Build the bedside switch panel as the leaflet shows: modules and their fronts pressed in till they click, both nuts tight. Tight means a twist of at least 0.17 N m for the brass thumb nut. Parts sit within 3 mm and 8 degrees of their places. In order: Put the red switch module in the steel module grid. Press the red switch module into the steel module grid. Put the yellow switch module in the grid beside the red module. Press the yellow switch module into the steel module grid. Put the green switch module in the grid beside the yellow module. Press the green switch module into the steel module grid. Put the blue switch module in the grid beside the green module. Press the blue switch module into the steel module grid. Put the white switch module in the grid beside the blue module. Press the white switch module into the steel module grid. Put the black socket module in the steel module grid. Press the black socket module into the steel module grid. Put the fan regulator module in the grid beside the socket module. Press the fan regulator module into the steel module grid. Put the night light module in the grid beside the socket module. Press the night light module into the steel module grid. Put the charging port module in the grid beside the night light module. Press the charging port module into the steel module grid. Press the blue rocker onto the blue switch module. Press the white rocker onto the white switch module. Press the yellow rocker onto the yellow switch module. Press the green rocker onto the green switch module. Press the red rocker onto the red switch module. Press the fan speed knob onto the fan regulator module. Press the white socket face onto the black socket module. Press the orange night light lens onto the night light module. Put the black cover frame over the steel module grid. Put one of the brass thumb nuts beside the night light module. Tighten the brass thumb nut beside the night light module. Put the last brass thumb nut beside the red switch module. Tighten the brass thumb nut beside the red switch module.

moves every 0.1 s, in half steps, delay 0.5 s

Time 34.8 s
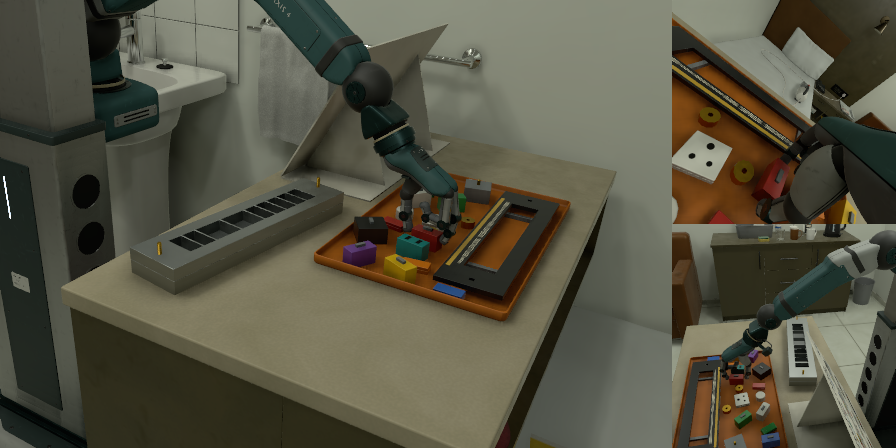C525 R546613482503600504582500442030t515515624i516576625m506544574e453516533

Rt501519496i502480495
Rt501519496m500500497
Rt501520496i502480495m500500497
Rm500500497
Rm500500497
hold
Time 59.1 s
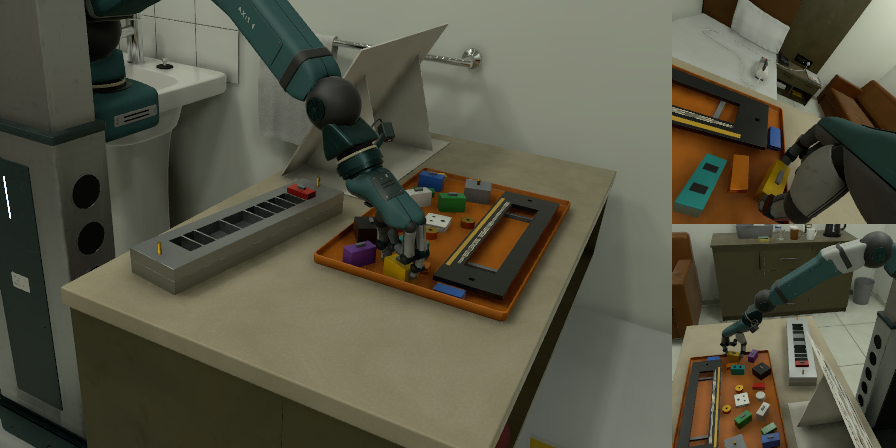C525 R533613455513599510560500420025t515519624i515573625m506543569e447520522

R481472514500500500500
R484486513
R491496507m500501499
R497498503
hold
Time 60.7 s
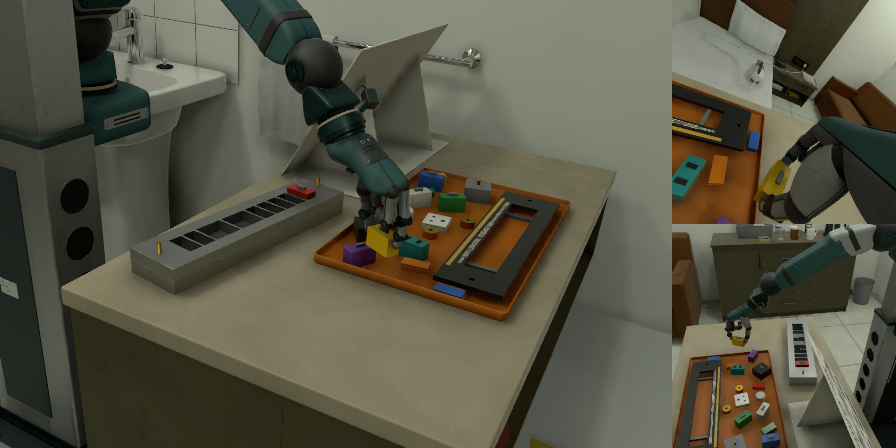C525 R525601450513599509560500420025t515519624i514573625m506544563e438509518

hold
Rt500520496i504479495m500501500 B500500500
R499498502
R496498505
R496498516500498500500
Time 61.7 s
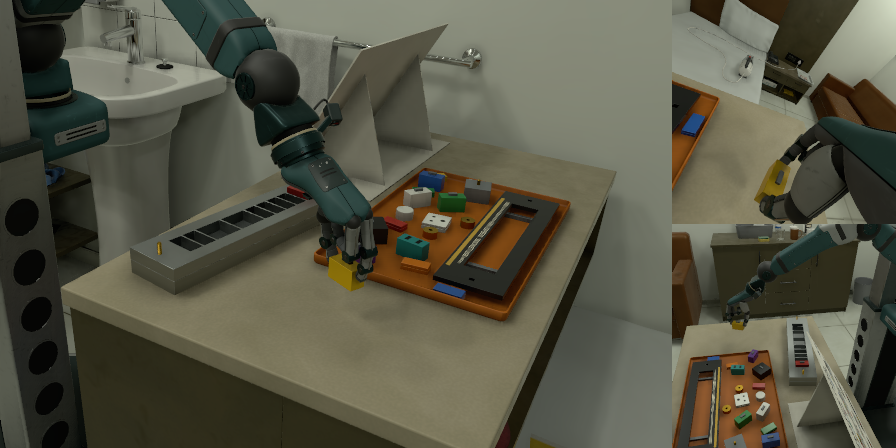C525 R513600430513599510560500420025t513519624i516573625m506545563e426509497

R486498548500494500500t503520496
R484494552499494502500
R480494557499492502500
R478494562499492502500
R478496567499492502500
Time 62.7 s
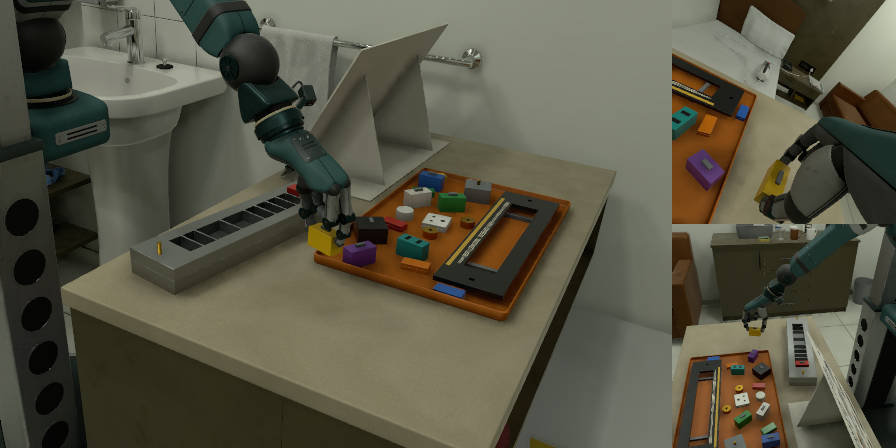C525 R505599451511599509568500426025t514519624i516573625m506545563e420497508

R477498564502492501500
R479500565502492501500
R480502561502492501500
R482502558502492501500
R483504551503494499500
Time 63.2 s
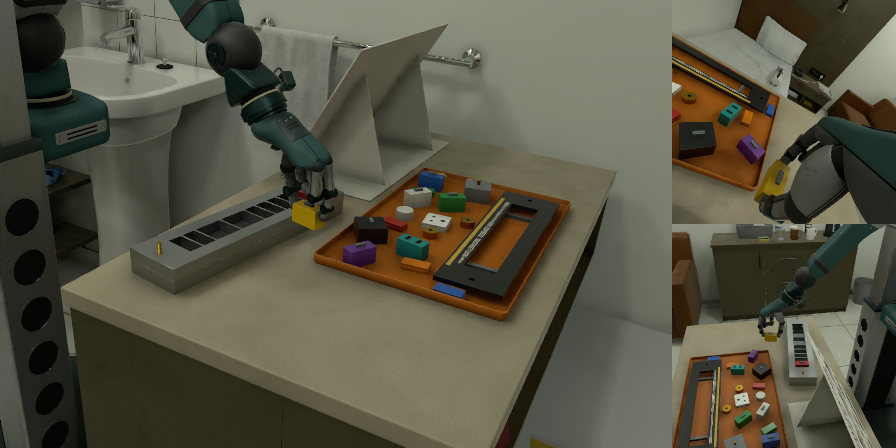C525 R499599468509599509573499432025t514519624i516573625m506545563e414490516

R484504548503496499500
R485508541503496499500
R485514535503498499500
R488514528
R491512522503500499500
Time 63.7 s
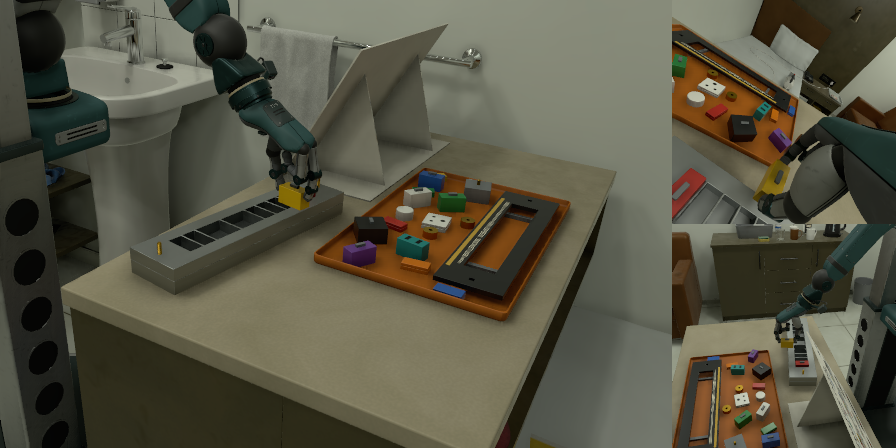C525 R493599484508599511578500438025t516519625i516573625m506545563e409485523

R494508515
R496504509
hold
hold
hold
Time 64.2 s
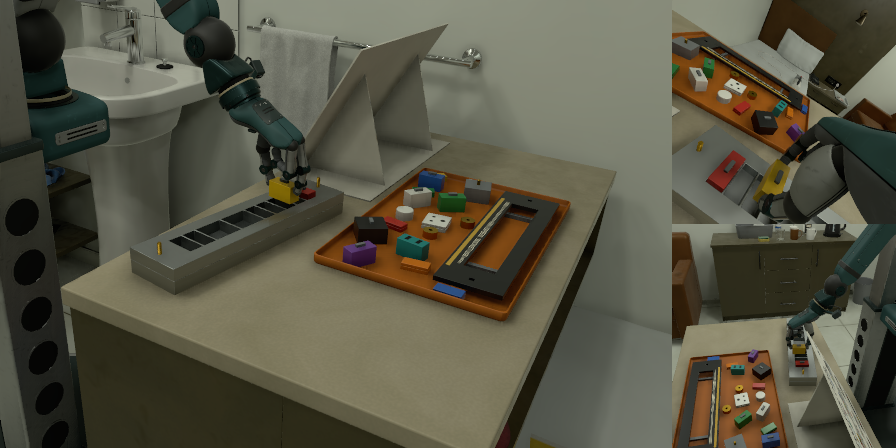C525 R489602494509599512580500440025t516519625i516573625m506545563e407483527

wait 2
R500502500
R501504498
hold
R501502498498498499500
R500502500t501520496
R500504500
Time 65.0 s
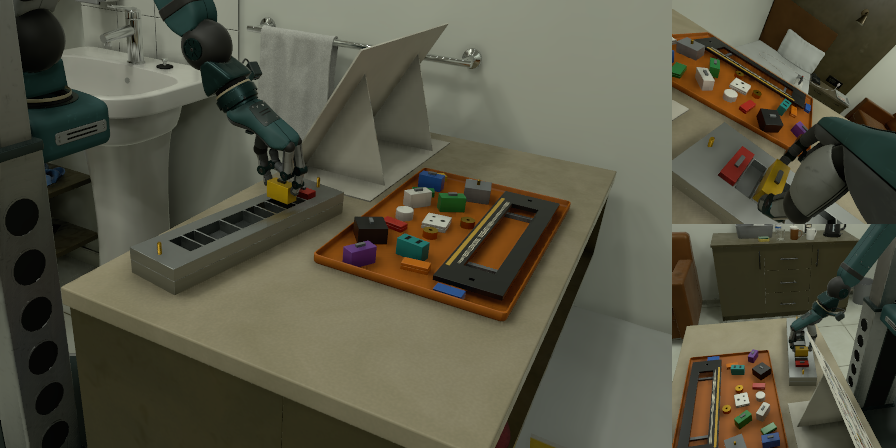C525 R488603496510599513580500440025t516519625i516573625m506545563e407483527

R500504500
R500504500
R500504500
R500504500
R500504500
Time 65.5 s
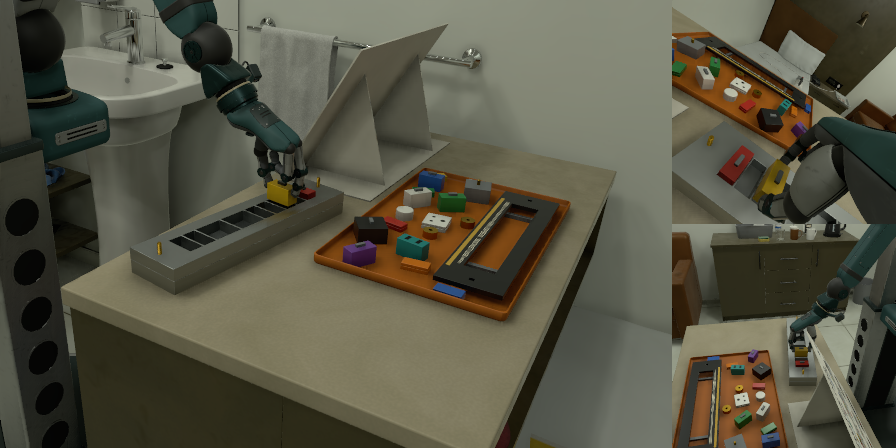C525 R488603496510599512580500440025t516519625i516573625m506545563e407483527

hold
R500506500
hold
R502506501
hold
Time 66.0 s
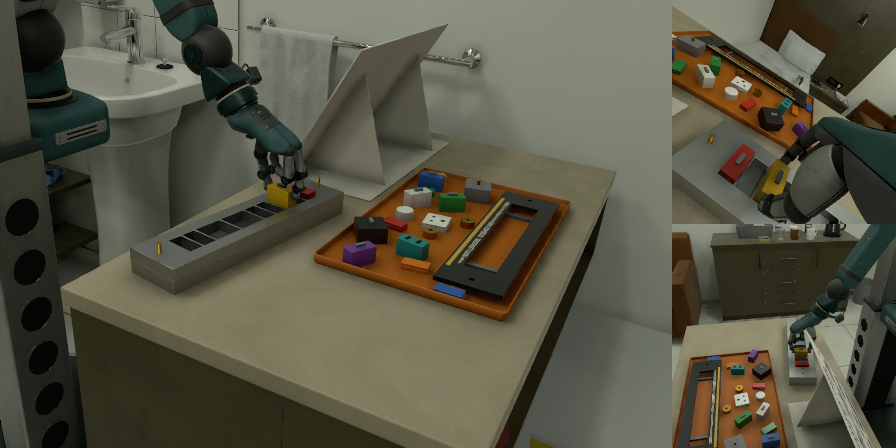C525 R488604496510599512580500440025t515519625i516573625m506545563e408484526

R501504503
hold
R500506500
R500508500
R500508500
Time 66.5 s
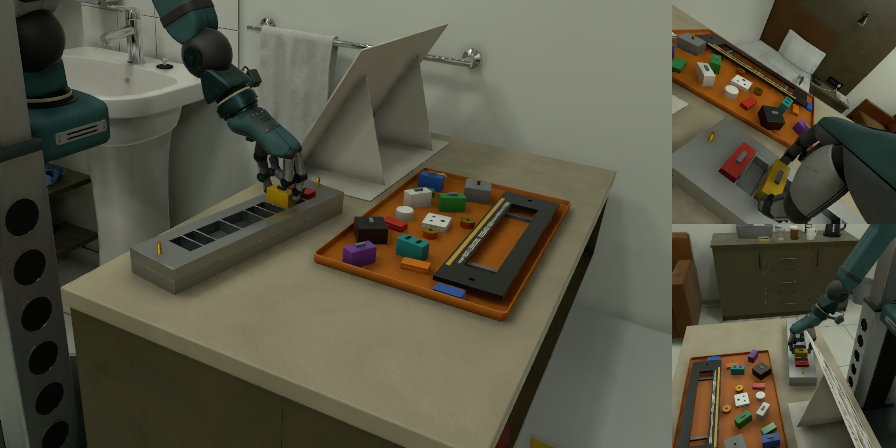C525 R488606496510599512580500440025t515519625i516573625m506545563e409484526

R499508502
hold
hold
R500500500
hold
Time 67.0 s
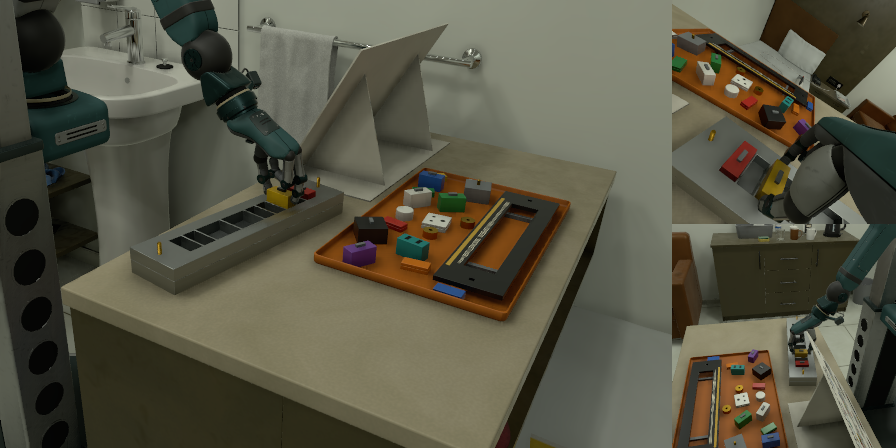C525 R488606496510599512580500440025t515519625i516573625m506545563e410485526

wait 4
Rt501514497i501487497
Rt500503500i500497500
Rt500498500i500501500
Rt500496500i500503500
Rt500494500i500506500m500500501
Ri500507500m500499505
Rt500498500i500504500m500500506
Rm500500506
Rm500500505
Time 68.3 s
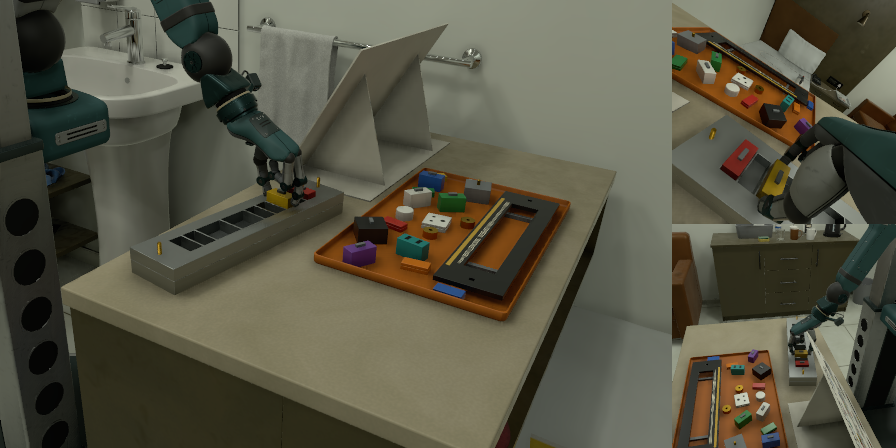C525 R488607496510599512580500440028t515517625i516574626m506545563e410485525

R500496500m500499504
R500492500m500499503
R500484500m500499502
R500480500
R502480501
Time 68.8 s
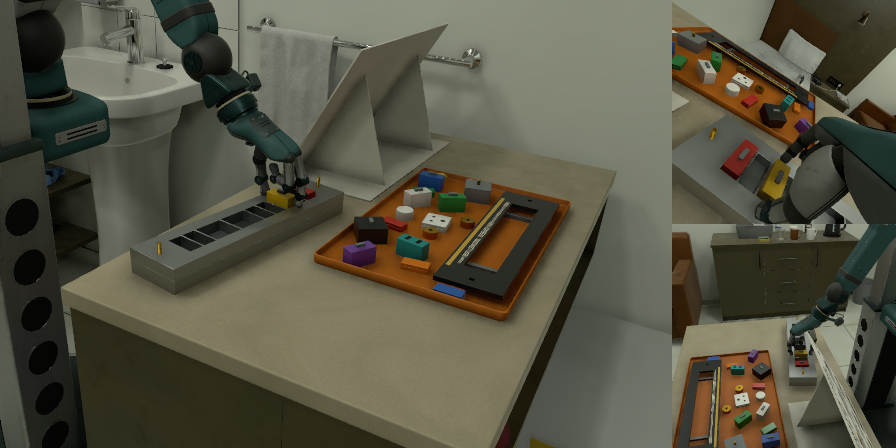C525 R488607496510599512580500440036t515512625i516581626m506545569e410485525

R502484501
R500490500
hold
hold
Rt500502500i500498500
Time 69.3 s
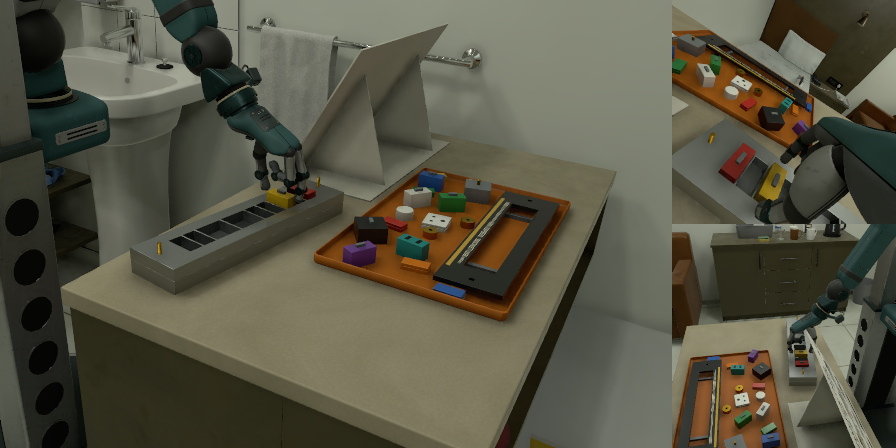C525 R488604496510599512580500440035t515512625i516581626m506543574e408484526

Rt500512500i500488500
hold
Rt500511500i500487500
Rt500511500i500494500
Rt500504500i500494500
Rt500505500i500496500
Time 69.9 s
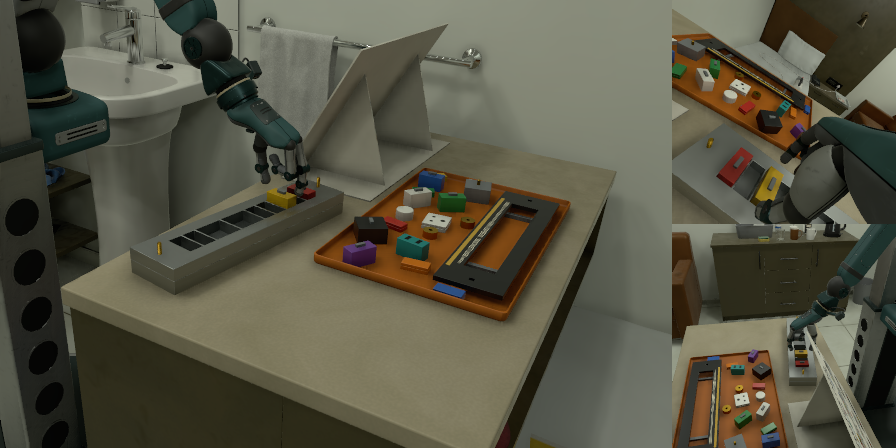C525 R488602496510599512580500440034t515513625i516580626m506543574e406483527

Rt500504499i500494499
Rt500501500i500498500
Rt500501500
hold
R500502500
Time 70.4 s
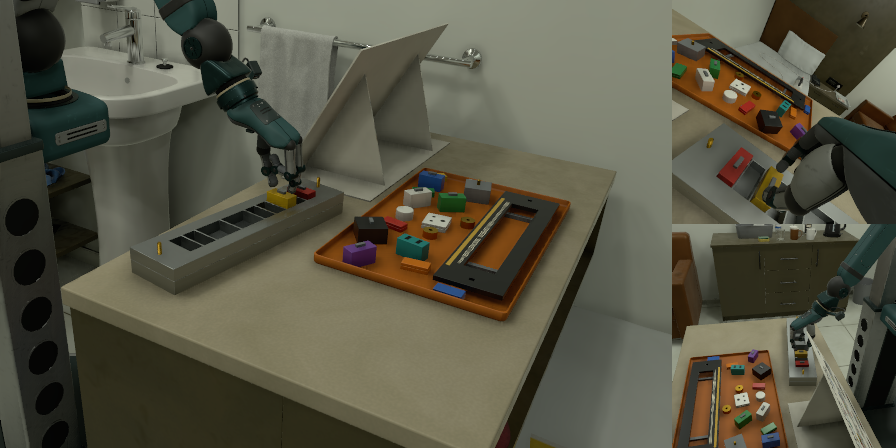C525 R488602496510599512580500440011t515529625i516565626m506543574e406483527

hold
R500504500
R500504500
R500504500
R497504501
R499504502
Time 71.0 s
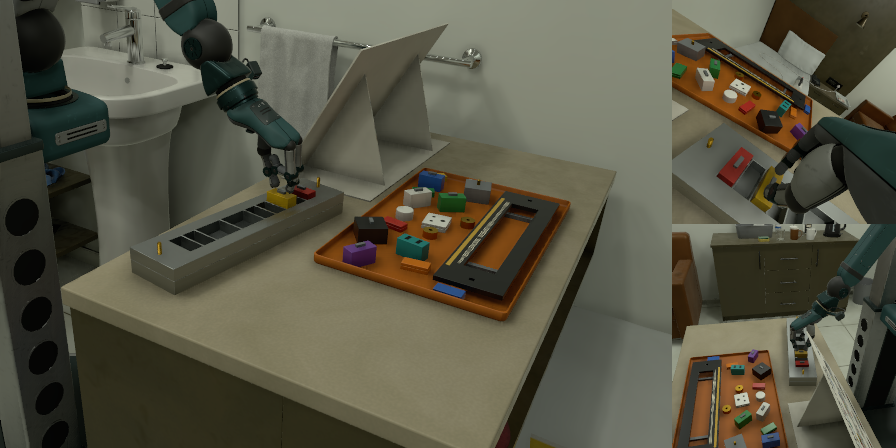C525 R488602496510599512580500440006t515531625i516562626m506543574e407483527

R500504500
R502506501
hold
R500508500i499501499
R500508500
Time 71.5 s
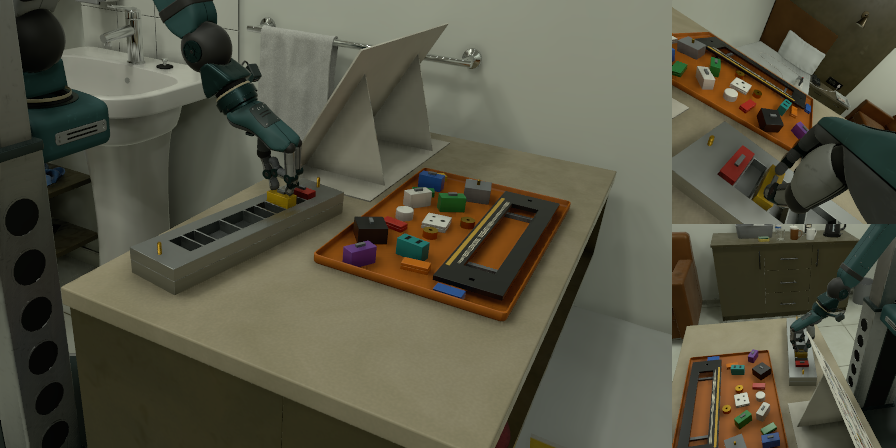C525 R488603496510599512580500440006t515532625i516562626m506543574e407483527

R502510501
R502510501t500502499
R502512501
R502514501t501504499
R500514500t501508498i501497499m500500499
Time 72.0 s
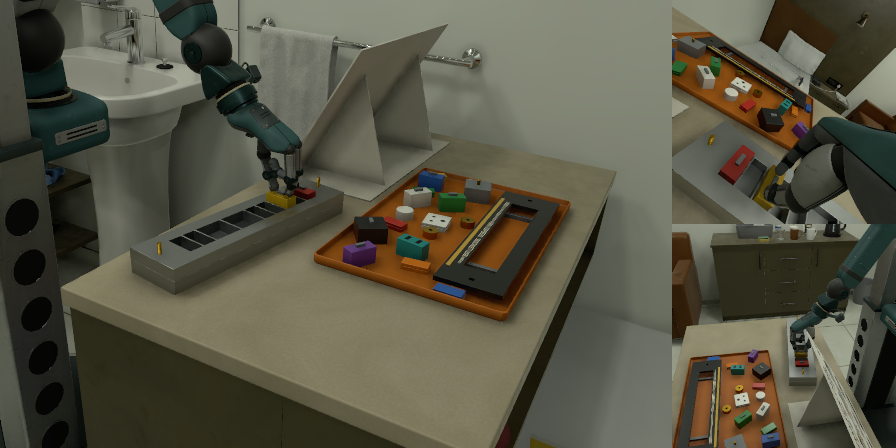C525 R488604496510599512580499440007t515531625i515561625m506543574e408484527

R500510500t501512497i501492498m500500497
R501512498t502516496i502489497
R503514499t501511497i501494498m500500497
R502514501t500504499i500501500m500500497
R502516501m500500497
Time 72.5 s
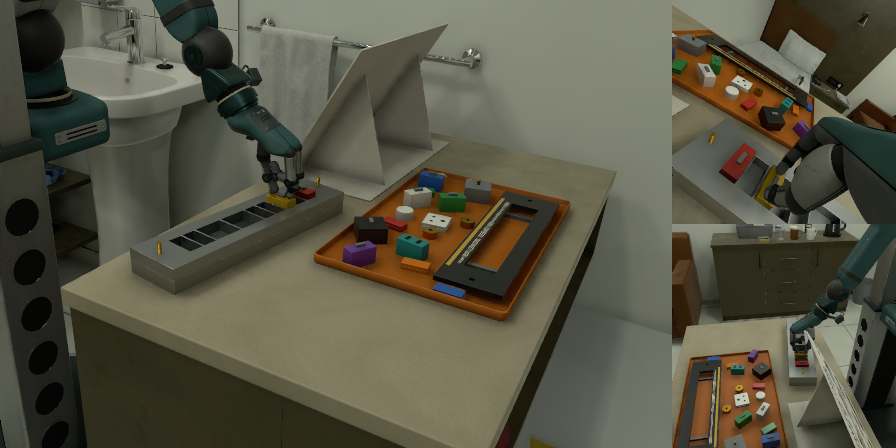C525 R488605496510599513580500440007t515531624i515561625m506543574e409484526

Rt500502500i500499500m500500497
R503516499t500503500i500499500m500500497
Rm500501498
hold
Rt500503500m500500499
R502514501t500501500
